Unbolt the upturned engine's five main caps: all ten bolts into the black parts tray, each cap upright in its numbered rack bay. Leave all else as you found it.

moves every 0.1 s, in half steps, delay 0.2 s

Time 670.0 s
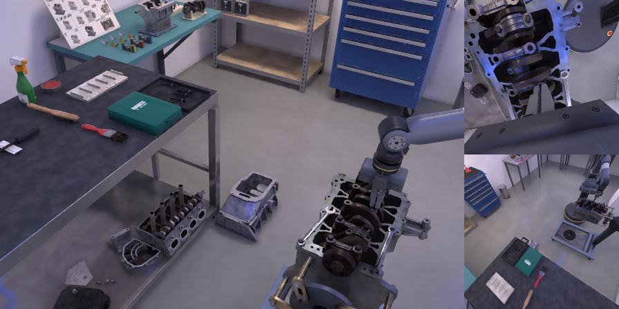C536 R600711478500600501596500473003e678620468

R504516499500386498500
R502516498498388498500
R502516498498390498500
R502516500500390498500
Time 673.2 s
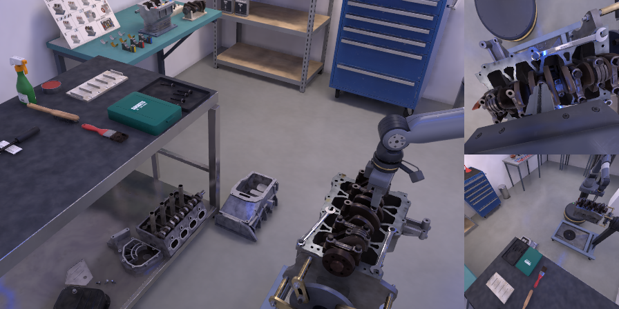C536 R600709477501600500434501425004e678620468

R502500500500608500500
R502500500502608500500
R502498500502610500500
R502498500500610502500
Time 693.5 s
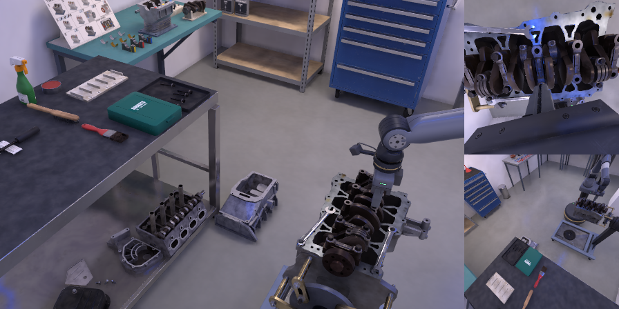C536 R600709478501600501534499594004e678620468

R504498501500566500500
R502498500500594500500
R502498500500606500500
R504498501500608502500
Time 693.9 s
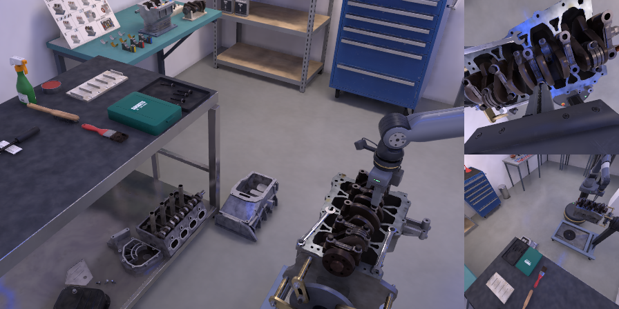C536 R600708478501600500578499563004e678620468

R504500501502610502500
R502498500502612500500
R500498500500608500500
R502500500500608500500
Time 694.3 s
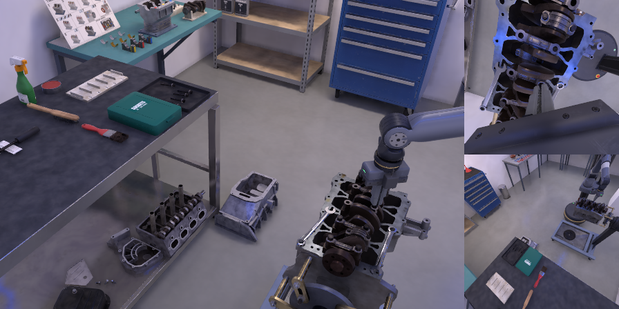C536 R600708477501600501599500486004e679619468

R502500502500610500500
R502500502500610500500
R502498500500610502500
R502498500502608500500
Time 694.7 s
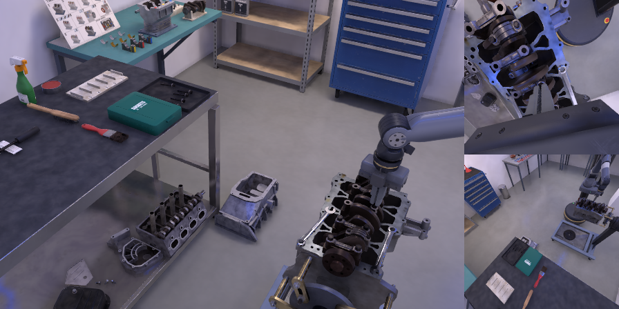C536 R600708478501600500565500424004e678620468

R502498500500610500500
R502500500500610500500
R504500503500610500500
R504500501502612502500
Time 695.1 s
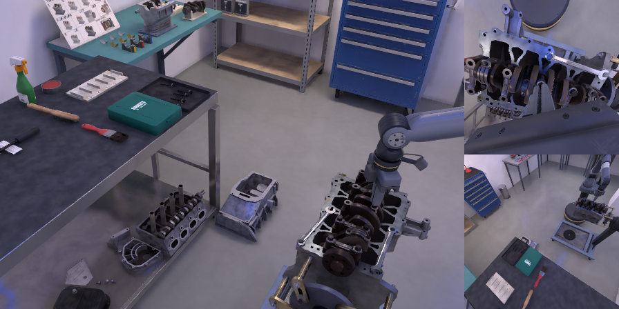C536 R600708477501600500480501402004e678620468

R502498500502610502500
R502498500500610500500
R502498502500610500500
R502498500500610502500
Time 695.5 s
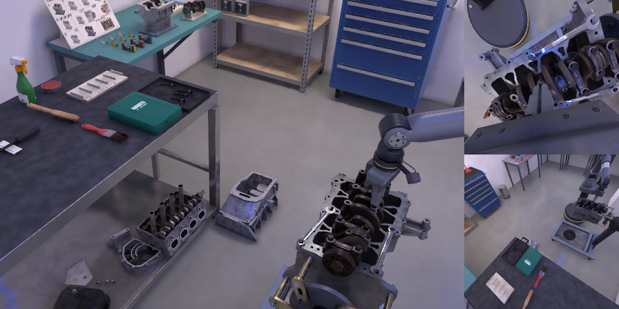C536 R600708477501600501420501440004e678620468

R504498499500610502500
R504500501500610500500
R502500500502610500500
R502498500502608500500
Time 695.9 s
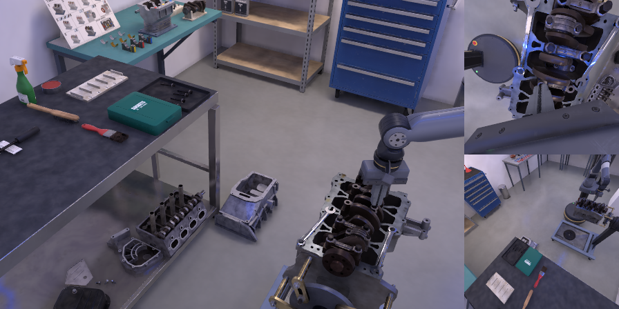C536 R600708477501600500402501518004e678620468

R502498500500610502500
R502498502500610502500
R502500500500608500500
R502500500500600500500
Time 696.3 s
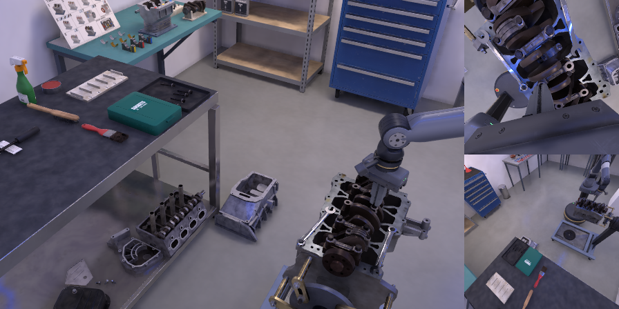C536 R600708477500600500446500584004e678620468

R502502500502564500500
R504506501502524500500
R504512501
R504514501
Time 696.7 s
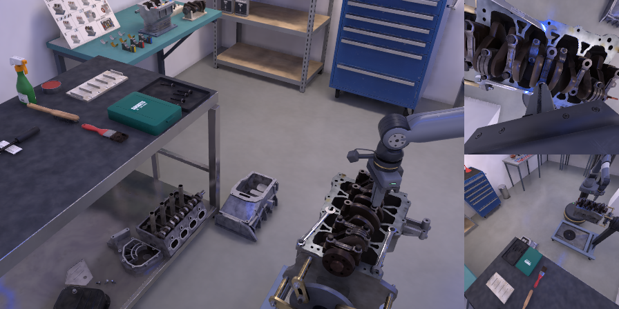C536 R600709477501600501492499600004e678620468

R502514500
hold
hold
R502516500498484500500
R502516502498462500500
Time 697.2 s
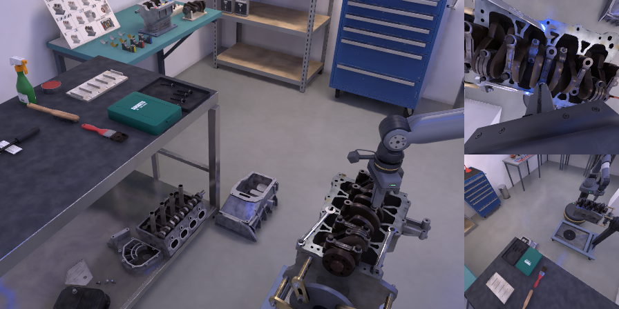C536 R600710477500600501492499600004e678620468

R502516502500432498500
R502514502500404498500
R502514502500390498500
R502514502500388500500
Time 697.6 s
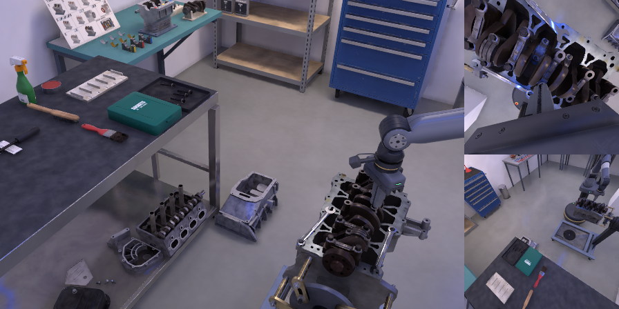C536 R600710477500600500448500586004e678620468

R500514502500388500500
R500516502500390498500
R500514502500388498500
R500514500498386498500
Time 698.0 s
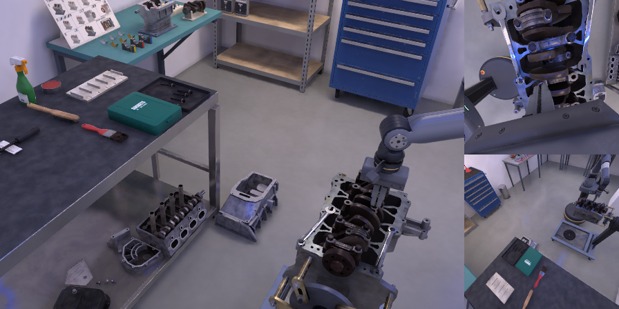C536 R600710477500600501402500522004e678620468

R500514500498388498500
R500514500500388500500
R500514500500388500500
R502514498498388498500
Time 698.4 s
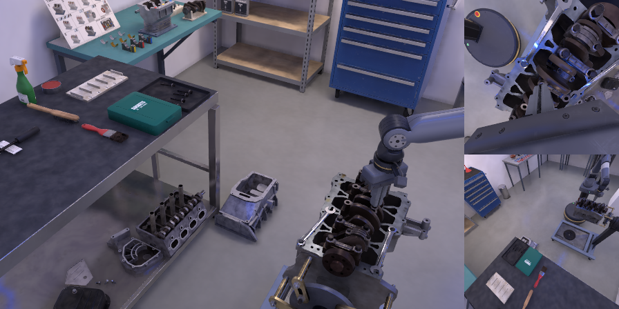C536 R600709478500600501418500443003e678620468

R502514498498388498500
R502514498500388498500
R502514498500388498500
R502514498498388498500
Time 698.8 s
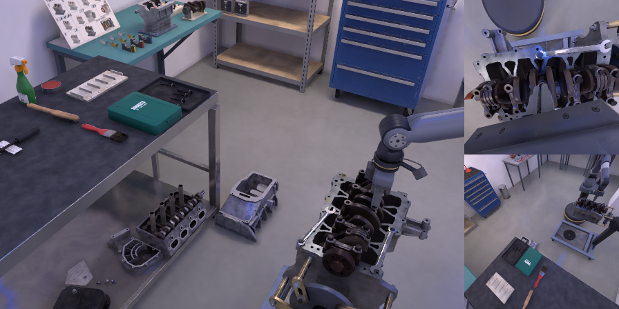C536 R600709478500600501486501401003e678620468

R503516496498388498500
R503516496500386498500
R503516496500390498500
R504516499498388498500
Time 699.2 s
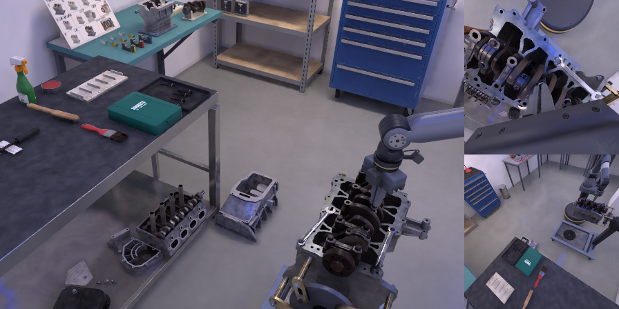C536 R600709478500600501563501422003e678620468

R504516499498388498500
R504516499500388498500
R504514499500388498500
R504514499500388498500
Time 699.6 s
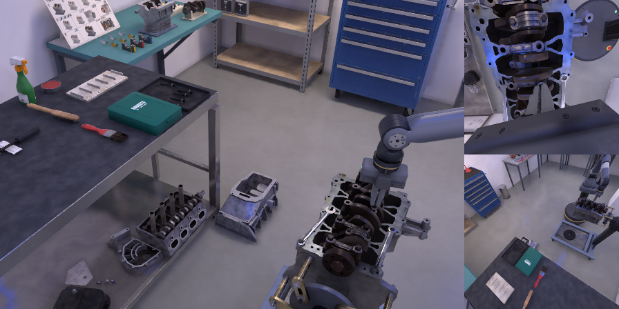C536 R600709478500600501600500493003e678620468

R504514499500388498500
R506514501500388498500
R506514501498388498500
R504514501498396498500
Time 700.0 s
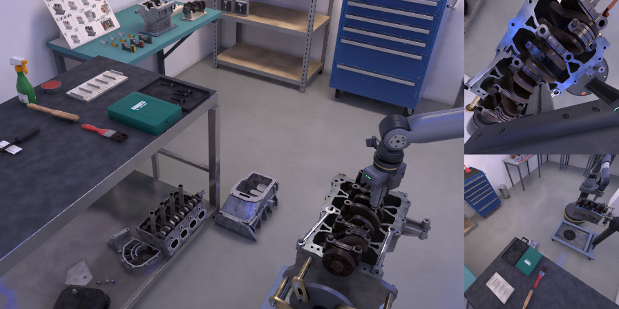C536 R600709477500600501573500568003e678620468

R504516501500434498500
hold
hold
hold
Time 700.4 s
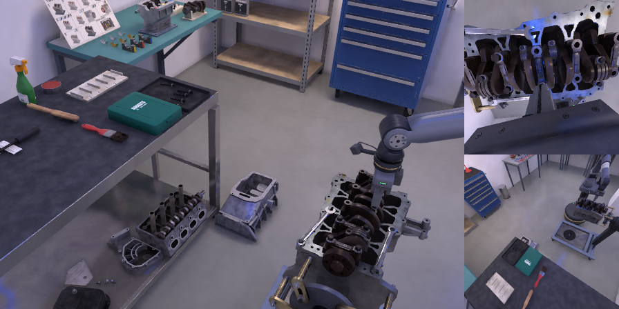C536 R600709477500600501532500595003e678620468

R504502503
R504492503500500498500
R502490500500514500500
R502492500500534500500
R502498500500566500500
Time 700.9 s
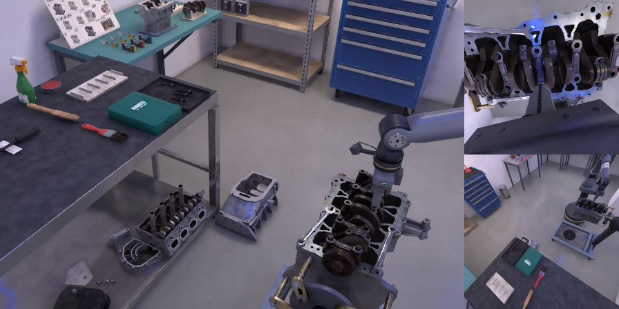C536 R600708478501600501533499594004e678620468

R502500500500594500500
R504500501500606500500
R504498501502610500500
R502498500502612500500
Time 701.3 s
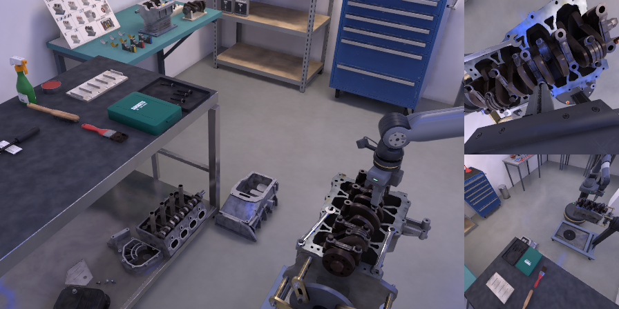C536 R600708477501600500577499563004e678620468

R502498500500610502500
R502498502500608502500
R502498502500610500500
R502498500500610500500
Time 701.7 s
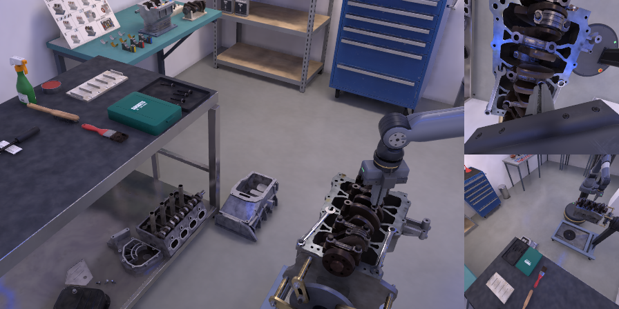C536 R600708477500600500597500476004e679619468

R504500501502608500500
R504498501502610500500
R502498500500610500500
R502498502500610502500
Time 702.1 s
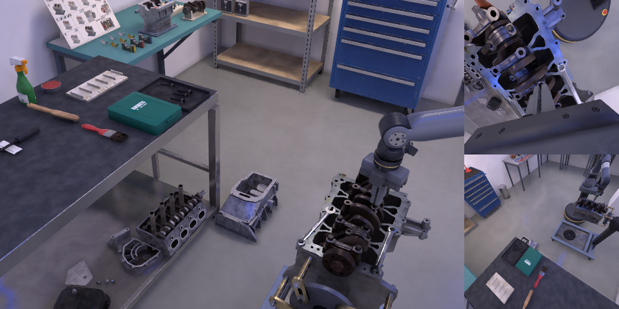C536 R600708477501600501558500418004e679619468

R504500503500610502500
R504498501500610500500
R502498500500610500500
R502498500500608500500
